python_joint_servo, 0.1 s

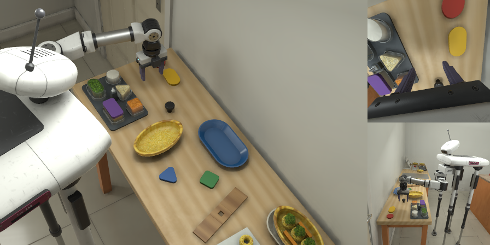R joints -75 99 85 102 80 93 76, 701 194 100, 0 0 -100, 97 -24 0, 68. Torso joints 598. Base. Camera -113 -763 1418, 45 42 -79, 73 -69 5
arm.servo_j([-1.302, 1.732, 1.485, 1.778, 1.389, 1.623, 1.324])
arm.gripper.move(0.068)
torso.move(0.598)
base.move(0.000, 0.000, 0.000)

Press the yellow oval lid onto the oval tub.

arm.servo_j([-1.183, 1.729, 1.509, 1.603, 1.410, 1.623, 1.399])
arm.gripper.move(0.071)
